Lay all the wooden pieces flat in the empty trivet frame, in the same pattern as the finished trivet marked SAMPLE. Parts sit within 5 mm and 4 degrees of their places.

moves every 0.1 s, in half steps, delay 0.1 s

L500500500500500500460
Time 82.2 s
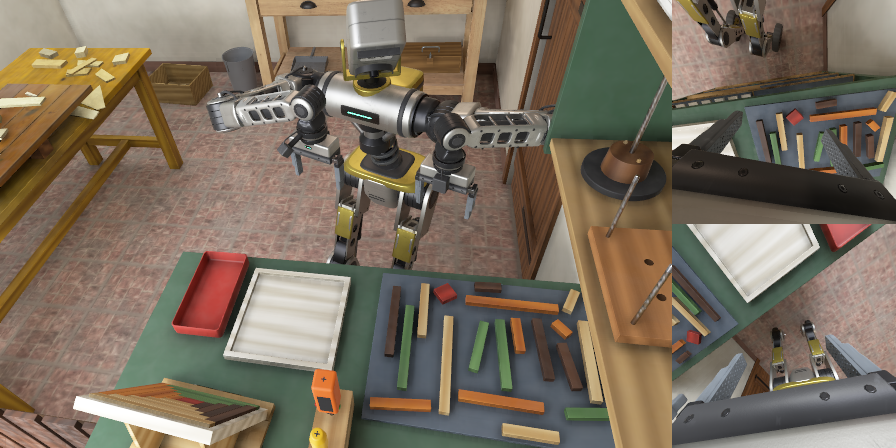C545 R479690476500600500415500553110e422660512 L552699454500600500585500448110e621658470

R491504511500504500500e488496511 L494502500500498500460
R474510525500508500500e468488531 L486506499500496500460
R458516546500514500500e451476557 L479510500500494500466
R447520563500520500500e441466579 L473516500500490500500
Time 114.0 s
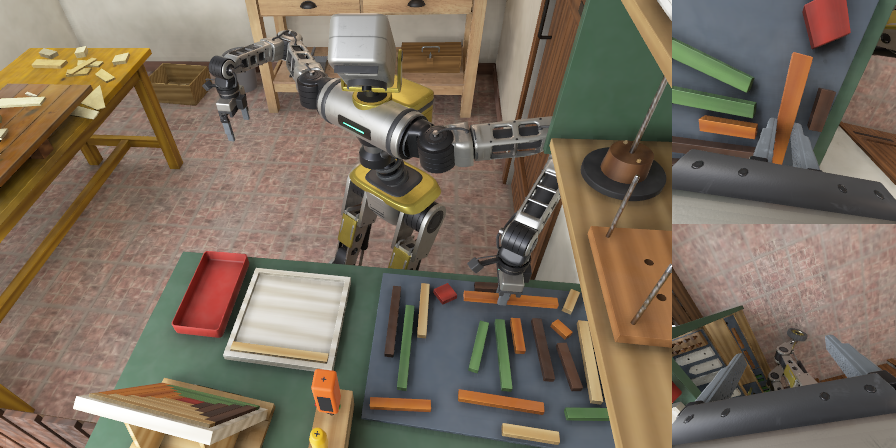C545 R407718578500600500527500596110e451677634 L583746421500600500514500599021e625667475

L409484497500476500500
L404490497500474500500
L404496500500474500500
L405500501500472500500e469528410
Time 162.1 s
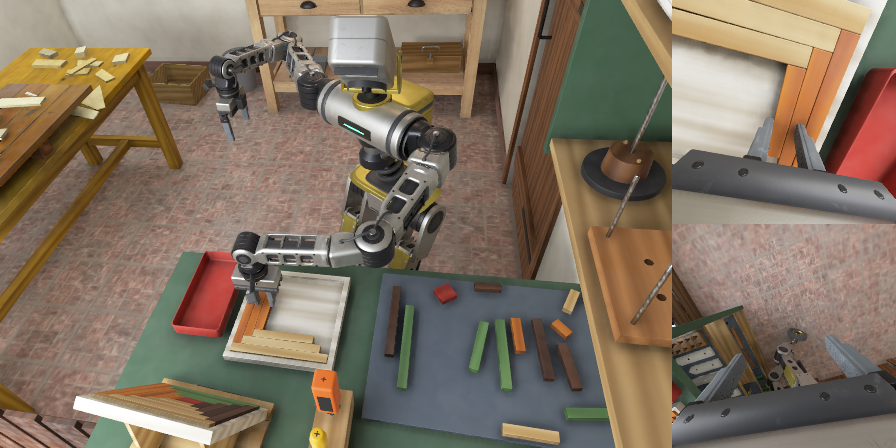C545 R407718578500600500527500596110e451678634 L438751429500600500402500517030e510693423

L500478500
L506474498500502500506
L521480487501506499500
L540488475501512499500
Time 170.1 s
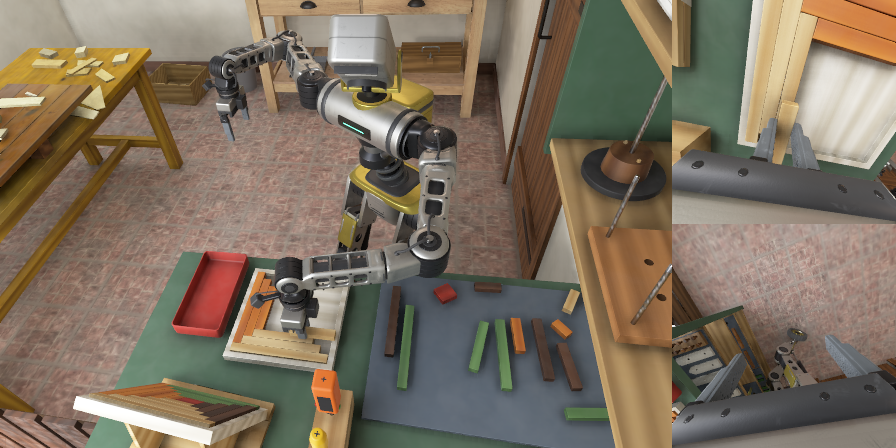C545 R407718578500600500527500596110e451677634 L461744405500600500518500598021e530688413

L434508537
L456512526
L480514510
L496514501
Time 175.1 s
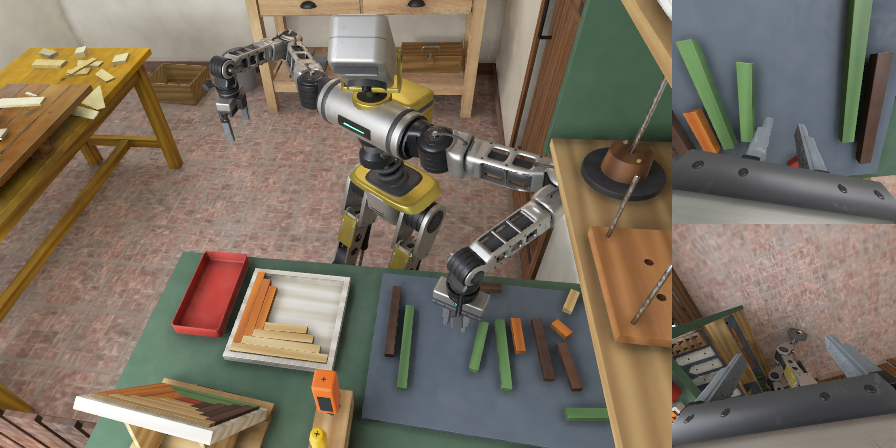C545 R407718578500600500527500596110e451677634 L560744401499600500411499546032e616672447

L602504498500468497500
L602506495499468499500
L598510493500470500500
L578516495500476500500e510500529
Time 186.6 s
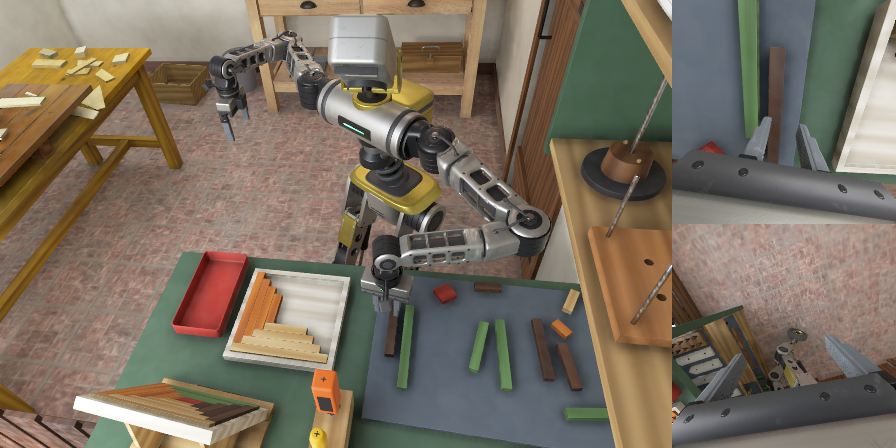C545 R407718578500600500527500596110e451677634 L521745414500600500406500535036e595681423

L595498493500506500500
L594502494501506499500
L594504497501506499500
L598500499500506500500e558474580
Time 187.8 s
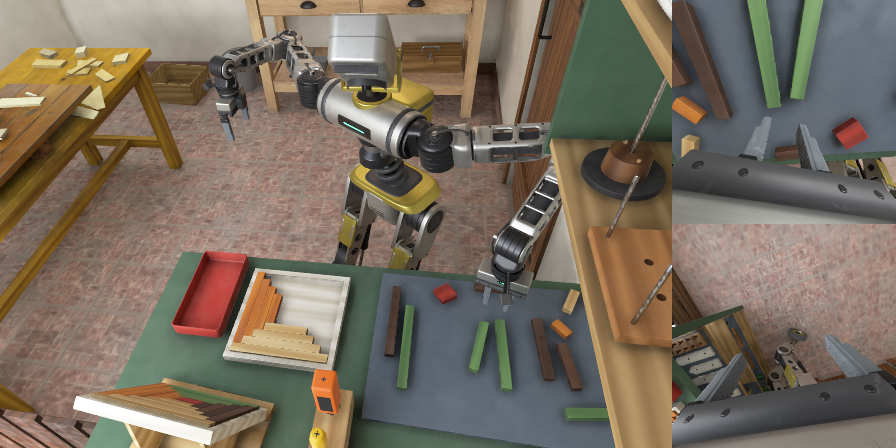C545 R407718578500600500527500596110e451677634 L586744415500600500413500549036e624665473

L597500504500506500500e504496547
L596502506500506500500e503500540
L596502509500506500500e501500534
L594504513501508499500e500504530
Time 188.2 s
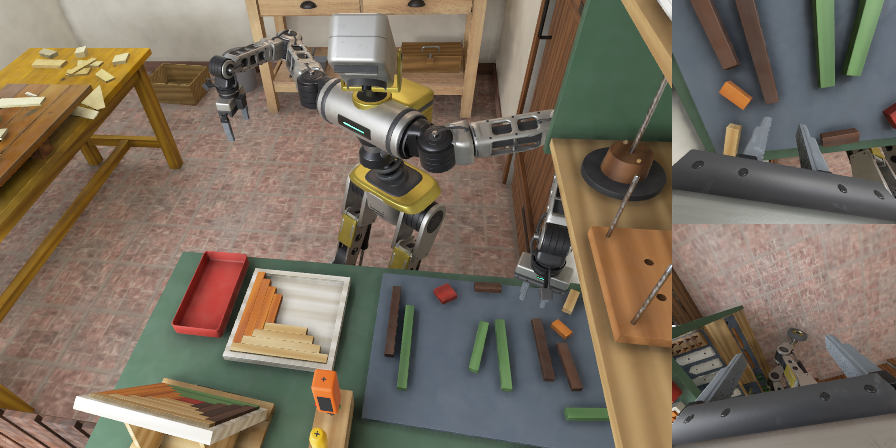C545 R407718578500600500527500596110e451677634 L608744416499600500415499553036e625665483

L591508515500508497500e501508526
L573514513e502510517
L549520510500502500500
L525526504500502500500
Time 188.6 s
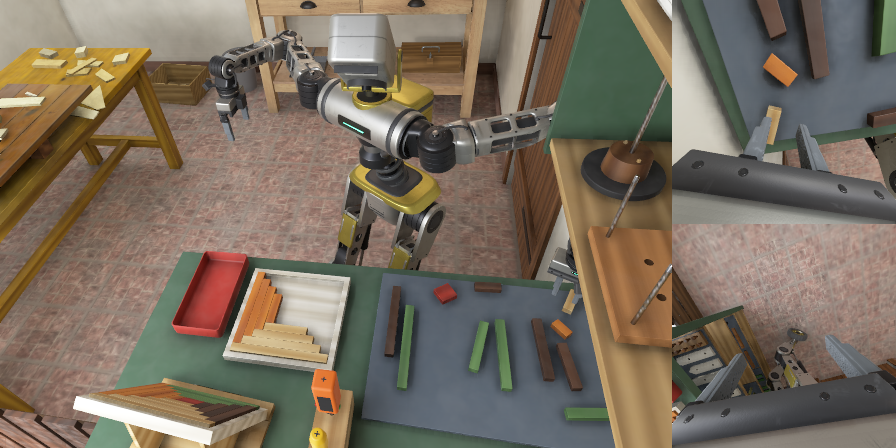C545 R407718578500600500527500596110e451677634 L626747419500600500418500557036e625667487

L510530499
L501528499
L501520499
hold
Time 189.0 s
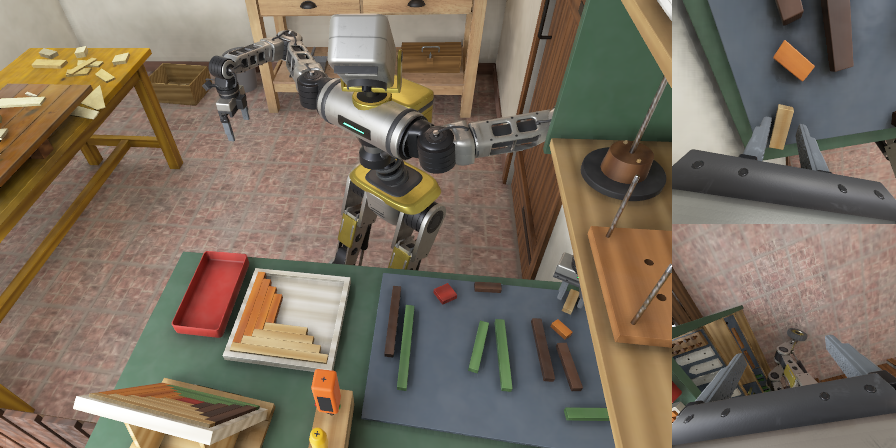C545 R407718578500600500527500596110e451677634 L628753419500600500418500557036e626669485

hold
hold
L499504499
L501508499500500500476
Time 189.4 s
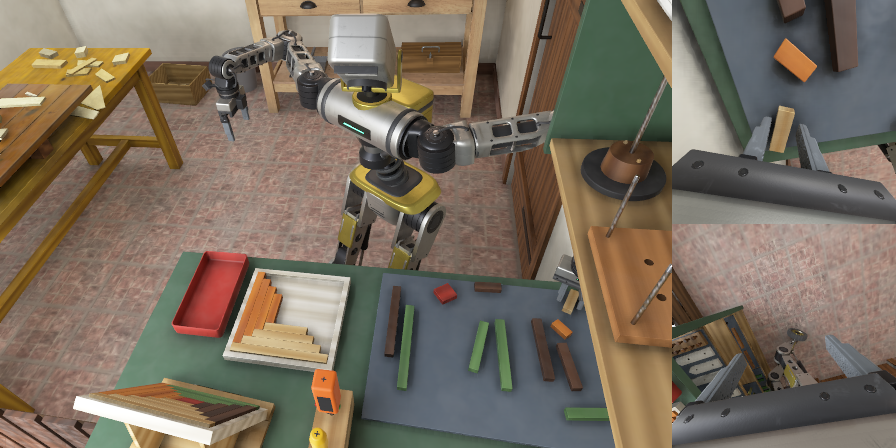C545 R407718578500600500527500596110e451677634 L628754419500600500418500557036e626669485

L501506499
hold
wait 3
L499496499
L499488499
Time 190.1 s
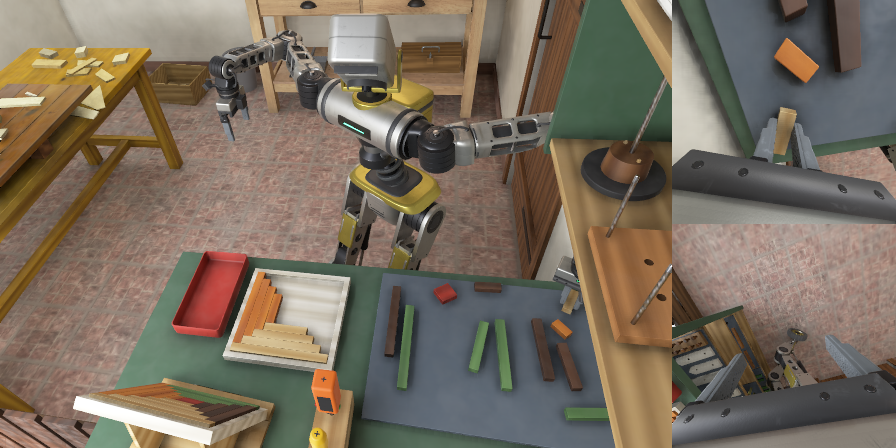C545 R407718578500600500527500596110e451677634 L628754419500600500418500557021e626669485

L500478500
L497470500
L478468496500504500500e498492504
L452472491500510500500
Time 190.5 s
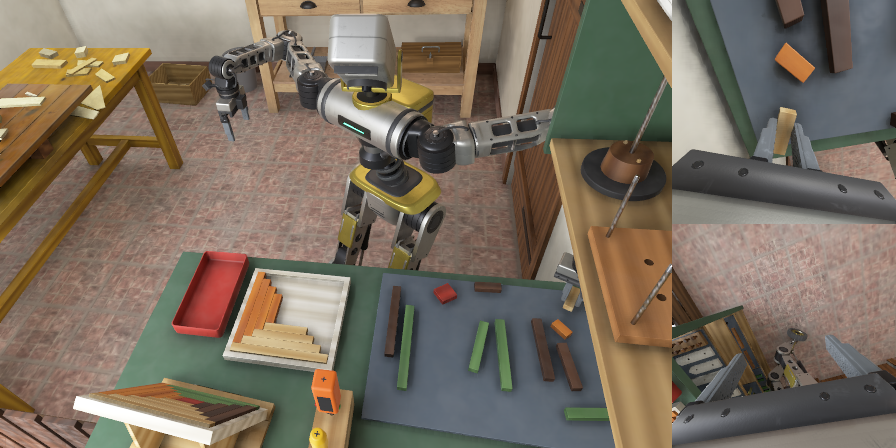C545 R407718578500600500527500596110e451677634 L627749419500600500418500558021e625667486

L430476487500514500500
L413480483500516500500
L405490480500518500500e498498464
L402498480501520501500e500506455
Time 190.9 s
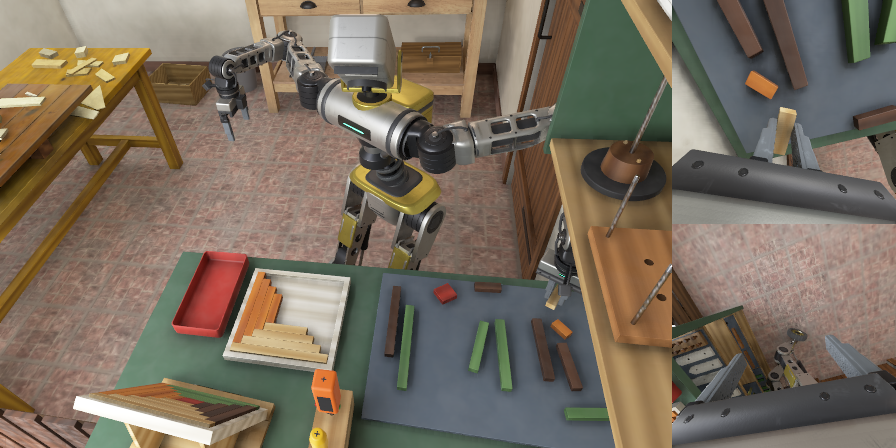C545 R407718578500600500527500596110e451678634 L611744416500600500425501566021e625665481

L402502483501518501500e499506450
L402504488500518500500e495506446
L398504494500518500500e492510446
L397502498500518500500e489510440
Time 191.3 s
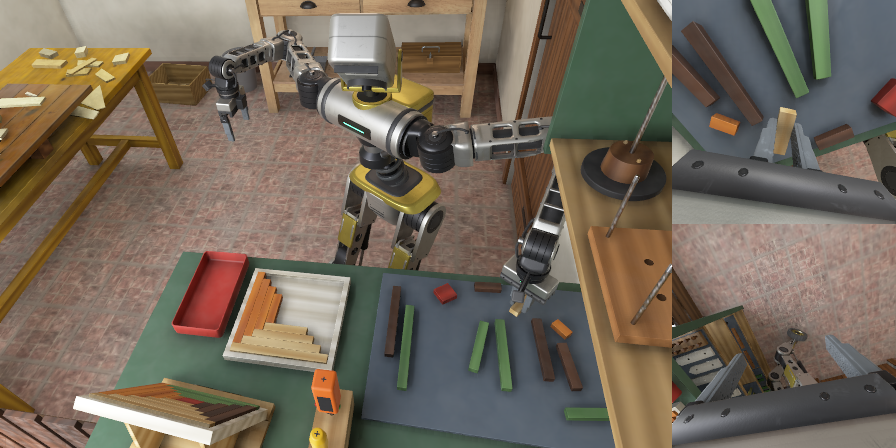C545 R407718578500600500527500596110e451677634 L589744412501600500436500577021e624666469

L400500498501518501500e485514435
L403500496500518503500e479516431
L403500496500520500500e475522426
L404498497500520500500
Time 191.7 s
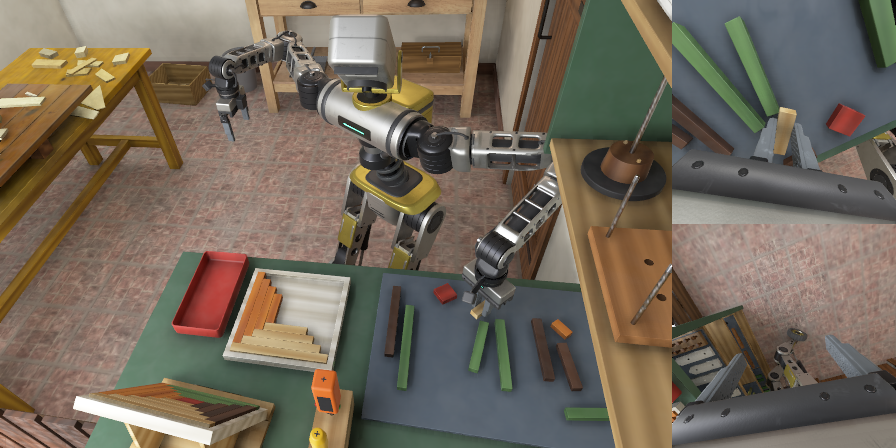C545 R407718578500600500527500596110e451678634 L566745412500600500447500585021e619670453

L405496496500518500500
L407494494500518500500
L403496496501518501500
L400498498501518501500
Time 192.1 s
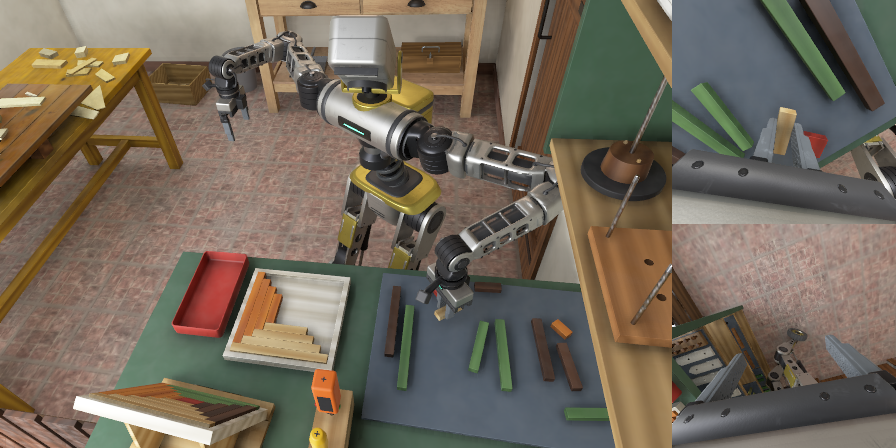C545 R407718578500600500527500596110e451678634 L545744411501600501460500592021e608676435

L398498500499518501500
L395498502499518501500
L398498505500518500500e413520438
L403500506500518500500
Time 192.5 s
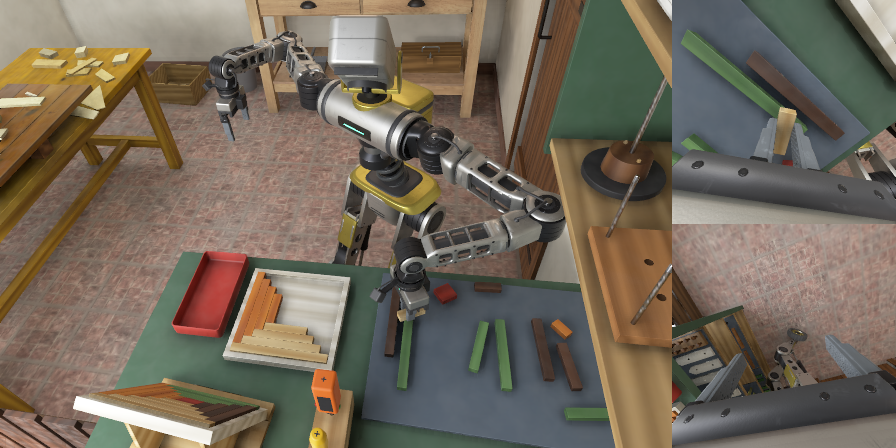C545 R407718578500600500527500596110e451677634 L522743411500600501473499596021e590682420

L402502504499520501500
L401504503500520500500
L401502503500518500500
L403500506499518501500
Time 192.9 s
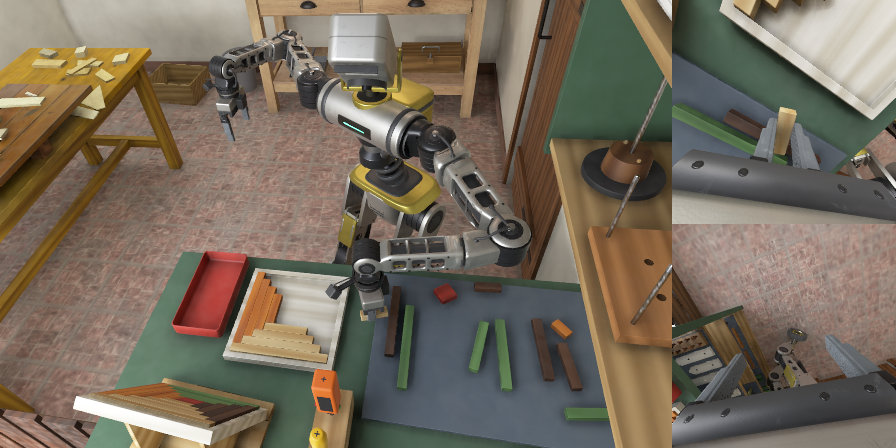C545 R407718578500600500527500596110e451677634 L500744412501600501488499599021e569687412

L402500507499518501500
L400500508501518501500e400502493
L399498510501518501500
L399498510499518501500
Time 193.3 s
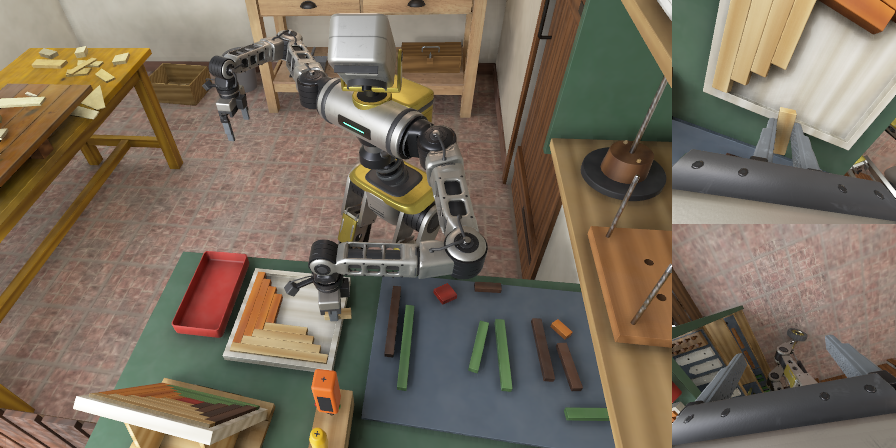C545 R407718578500600500527500596110e451677634 L478744414501600501502499600021e546688410

L401504513499518501500
L406508511499518501500
L426512507499514501500
L449514505499510501500
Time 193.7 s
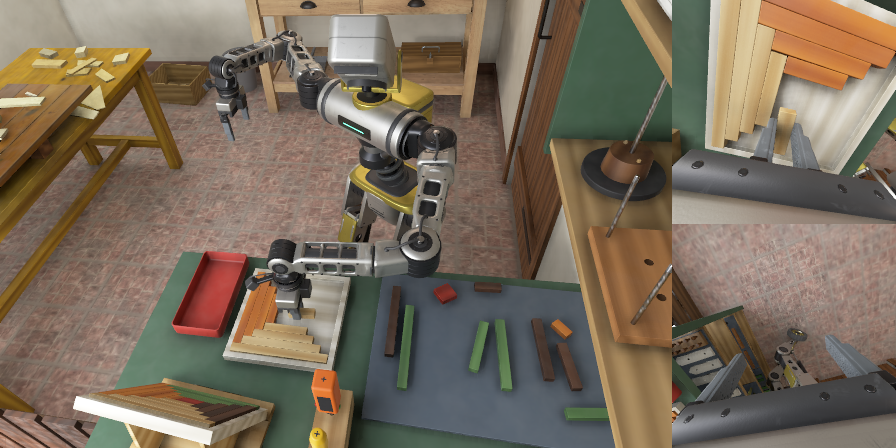C545 R407718578500600500527500596110e451677634 L456745416501600501516499599021e526689414

L474514501
L494512500501502501500
hold
hold
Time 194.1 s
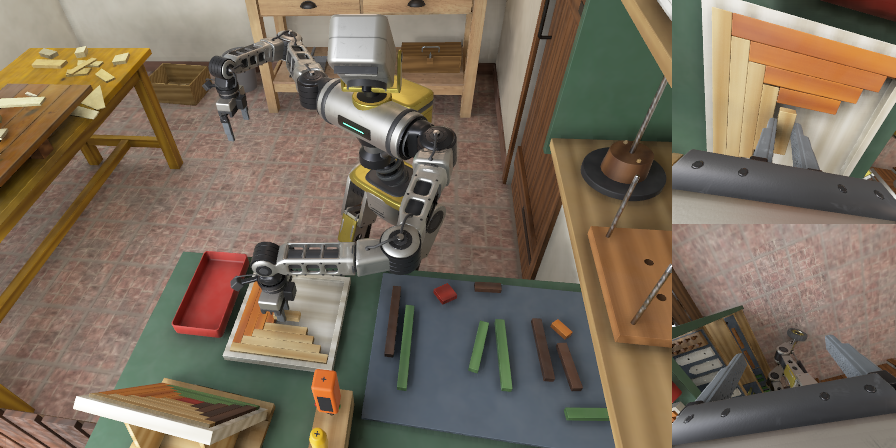C545 R407718578500600500527500596110e451677634 L452747417501600501519499598021e523690416

hold
L500506500
L501512499
L501516499
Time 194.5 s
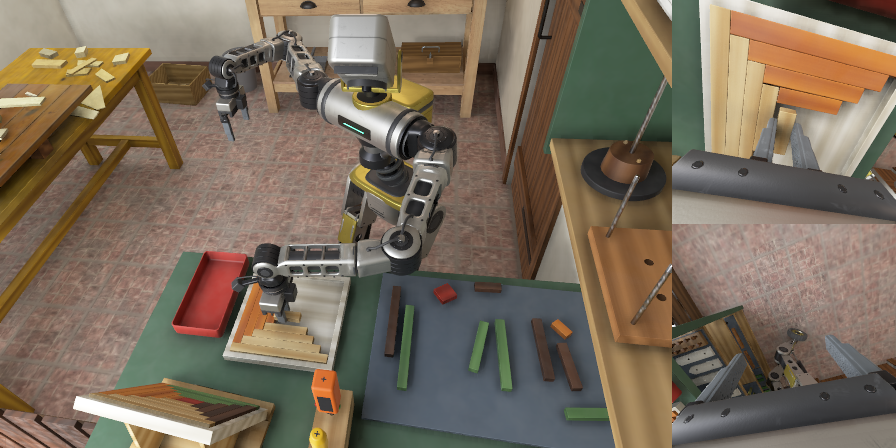C545 R407718578500600500527500596110e451677634 L452749417500600501519499598021e523691416

L501516499500498500500
L497510497
L492504497
L492500497
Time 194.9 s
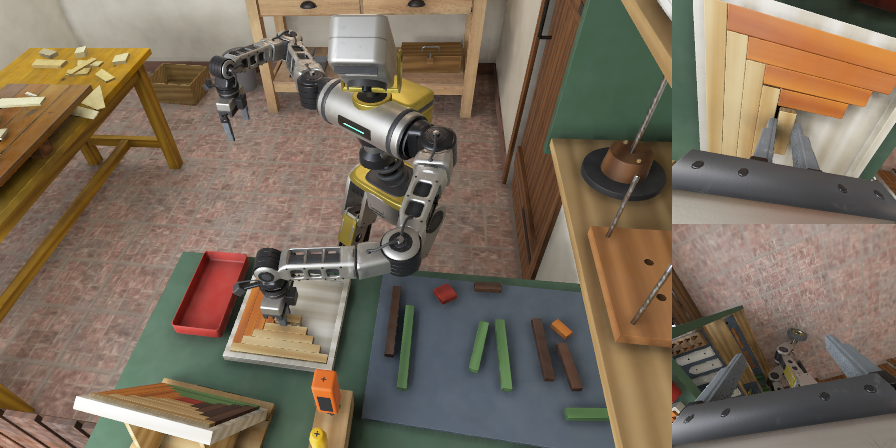C545 R407718578500600500527500596110e451677634 L451751416500600501518499598021e523692416

L496498496
L499498496
hold
hold
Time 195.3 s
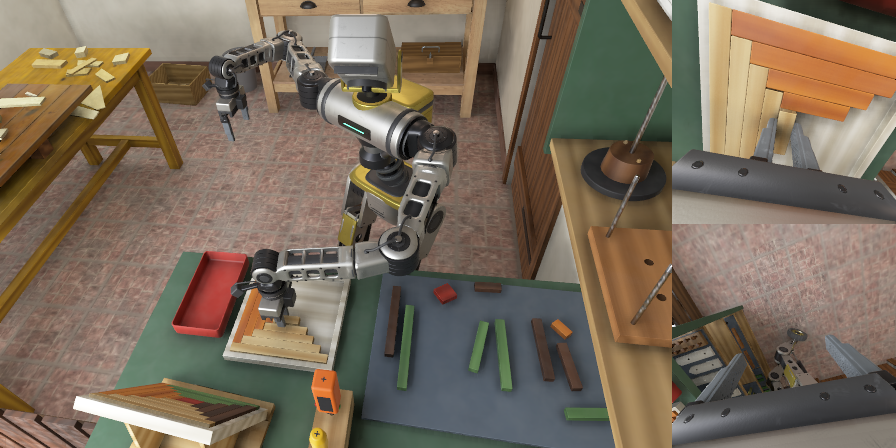C545 R407718578500600500527500596110e451677634 L450751415500600501518499598021e522691416

L500502500
L500504500500500500514
L500504500500500500509
hold
hold
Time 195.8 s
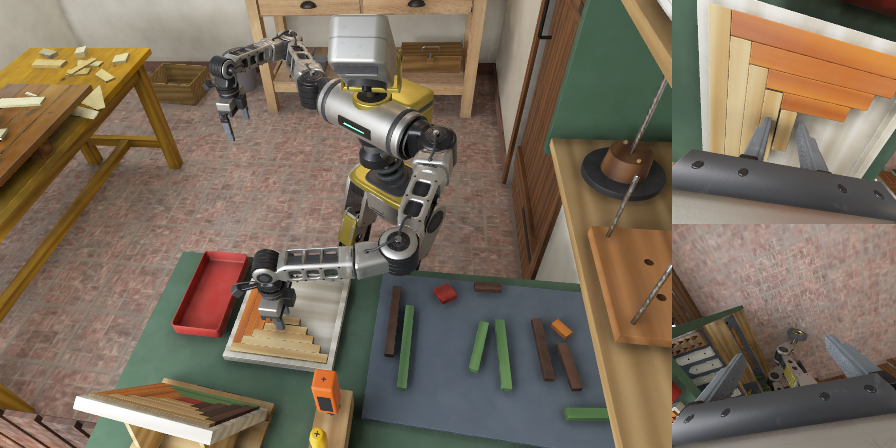C545 R407718578500600500527500596110e451677634 L450751415500600501518499598030e522692416

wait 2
L500494500
L500486500
L499478501
L504474502500498500505
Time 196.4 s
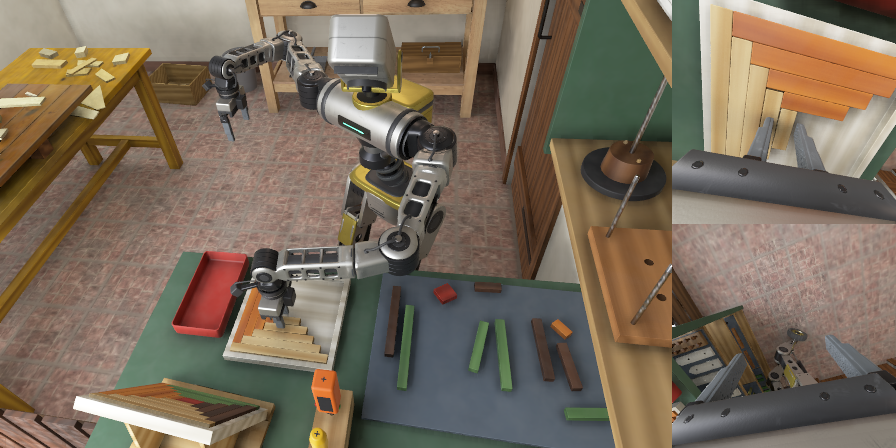C545 R407718578500600500527500596110e451677634 L450749415500600501518499598030e522690416

L523480499500492500500
L543488494500482500500
L566492490500472500500
L584494489500466500500
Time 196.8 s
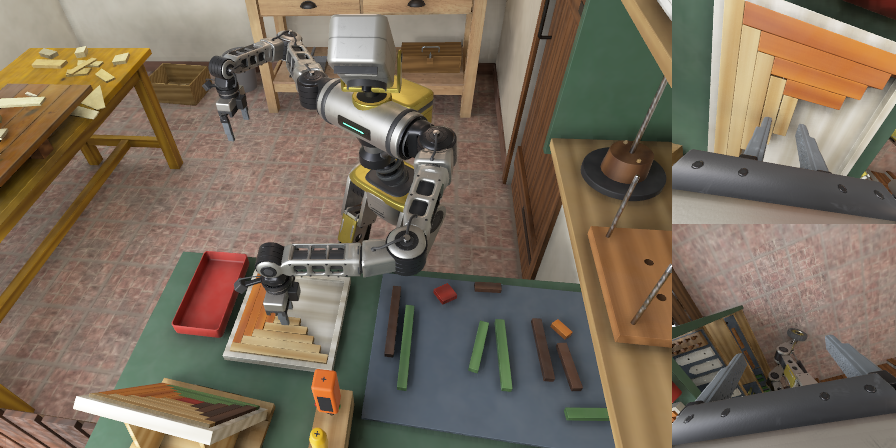C545 R407718578500600500527500596110e451677634 L457745415500600500508500600035e532689413

L594498491501464499500
L594502491501464499500
L591502488500464500500
L590500487500462500500
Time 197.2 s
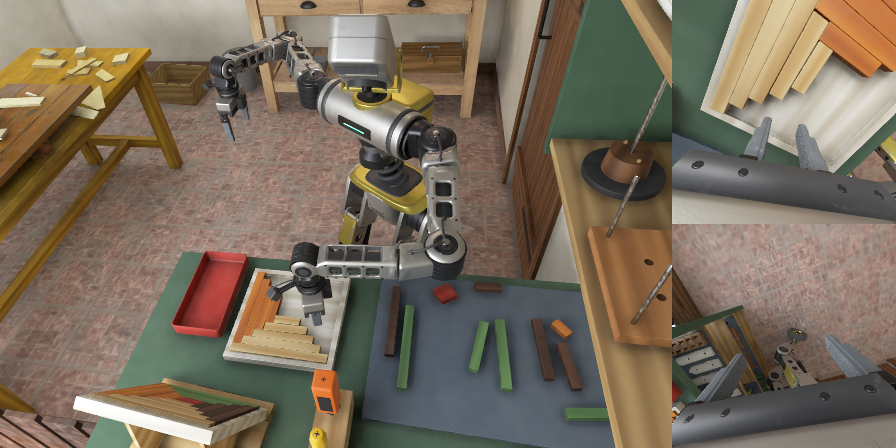C545 R407718578500600500527500596110e451677634 L478745412500600500481500598035e553689410

L592500486501462499500
L594502486501464499500
L593504487501464499500
L591502488500464500500
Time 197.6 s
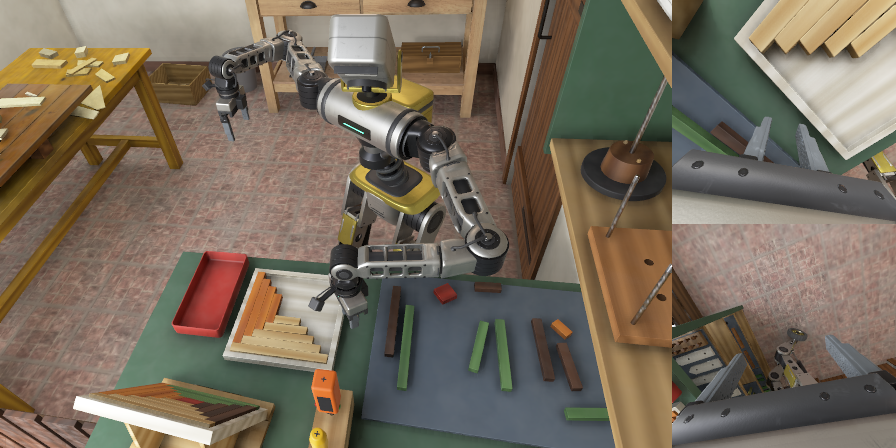C545 R407718578500600500527500596110e451677634 L498745409499600501453499589035e573687413

L594500491499464499500
L595500493500464497500
L593502493501464499500
L590502493500462500500
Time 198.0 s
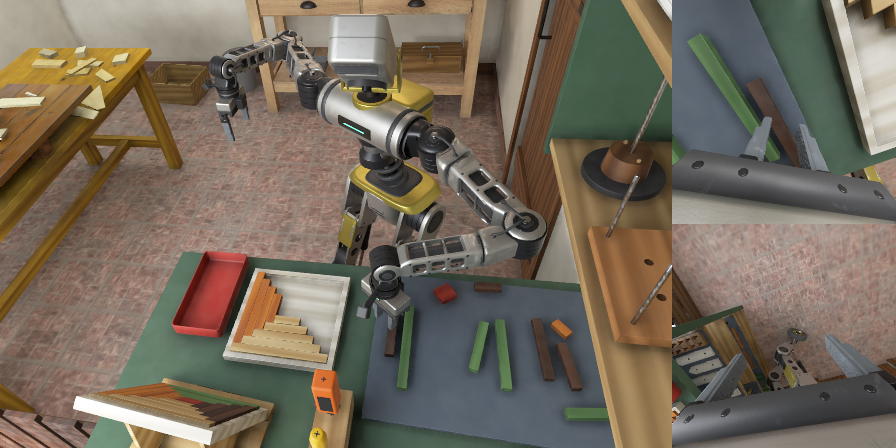C545 R407718578500600500527500596110e451677634 L519745407500600500431500572035e592682421

L593500490500462500500
L596498490501464499500
L600496492501464499500
L601496493500464500500e560472570
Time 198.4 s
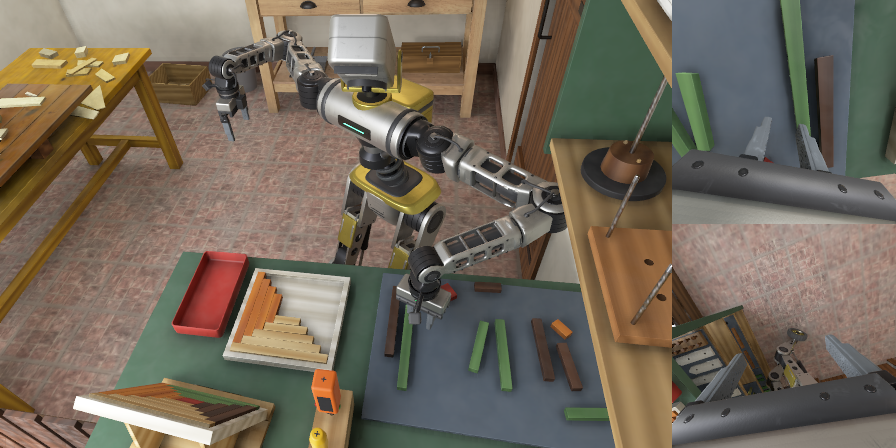C545 R407718578500600500527500596110e451677634 L540745405500600500413500549035e607675434

L598496496500464500500e551478570
L594498494500464500500
L590500493499464499500
L590498493500464497500
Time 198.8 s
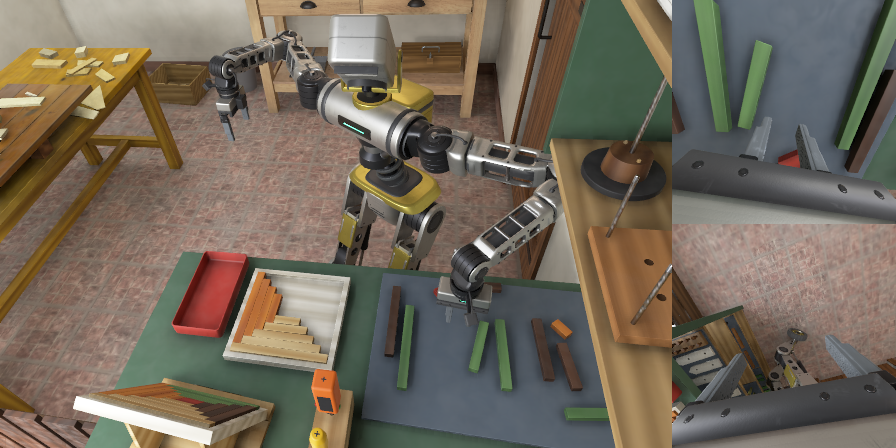C545 R407718578500600500527500596110e451677634 L562745404499600500403499522035e617670449

L590498493500462500500
L590500493500462500500e520490549
L590502493500464500500e514494543
L591506497500464500500e510492539
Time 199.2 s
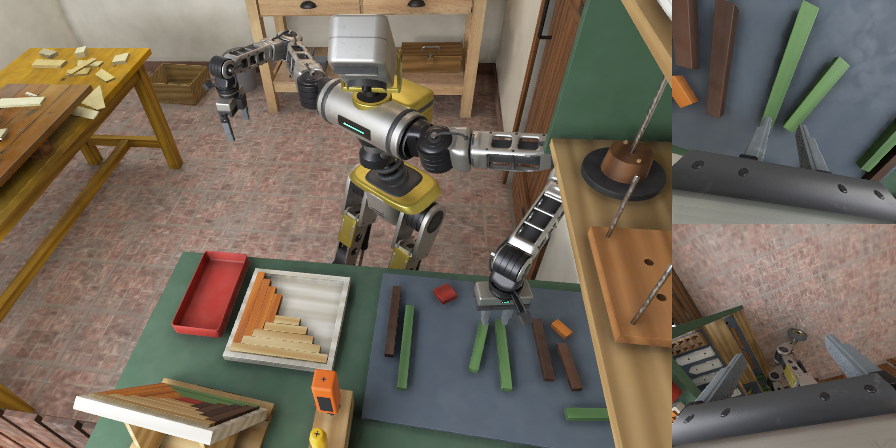C545 R407718578500600500527500596110e451677634 L582744402499600500400499494035e621667460

L594502497500464497500e511494536
L594500497500464497500
L594506497500464500500
L591512497500464500500
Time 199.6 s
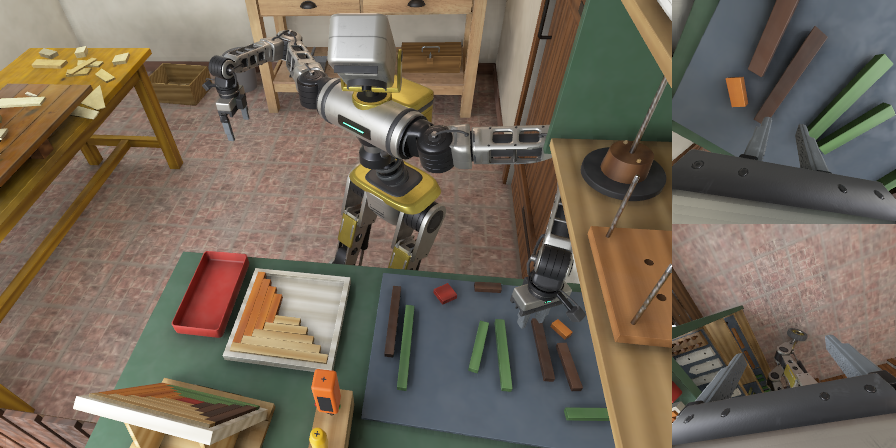C545 R407718578500600500527500596110e451677634 L603745402500600500406500466035e623666467

L572516497499472499500
L550520499499482499500
L524526500500490500500e502514496
L506530498e501516492
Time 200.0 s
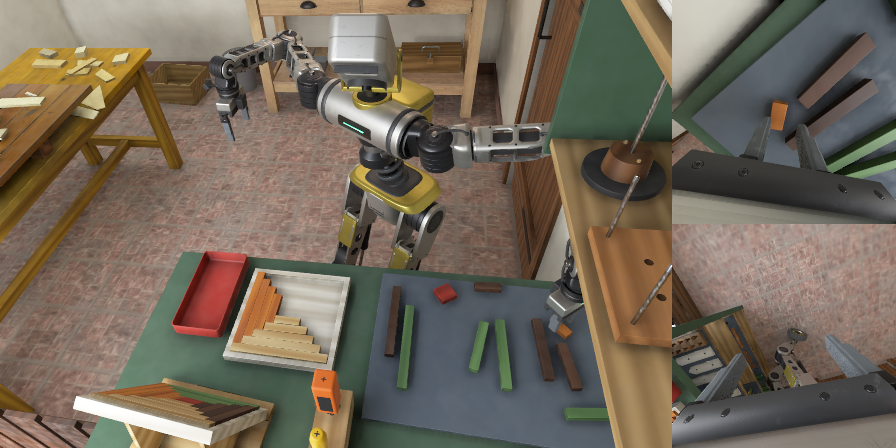C545 R407718578500600500527500596110e451677634 L617749401500600500414500449035e624667468

L499526499
L497518500
hold
L500502500
